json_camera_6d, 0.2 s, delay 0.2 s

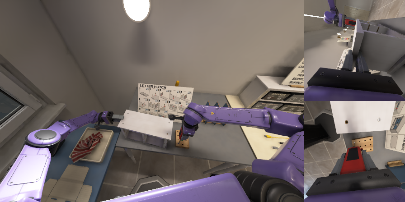R 183 190 587, 0 67 74, 13 -74 67, 46. L -202 120 693, 100 5 -5, 0 67 74, 16. Base. Head -10 48. Camera 759, 0 -67 -74
{"right": {"position": [0.183, 0.190, 0.587], "rotation": [-0.991, -0.098, 0.089, 0.132, -0.735, 0.665], "gripper": 0.046}, "left": {"position": [-0.202, 0.120, 0.693], "rotation": [-0.066, 0.742, -0.668, 0.005, 0.669, 0.743], "gripper": 0.016}, "base": [0.000, 0.000, 0.000], "head": [-0.176, 0.839]}

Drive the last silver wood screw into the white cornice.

{"right": {"position": [0.182, 0.191, 0.589], "rotation": [-0.991, -0.098, 0.089, 0.132, -0.735, 0.665], "gripper": 0.036}, "left": {"position": [-0.202, 0.121, 0.694], "rotation": [-0.067, 0.741, -0.668, 0.003, 0.669, 0.743], "gripper": 0.000}, "base": [0.000, 0.000, 0.000], "head": [-0.175, 0.839]}
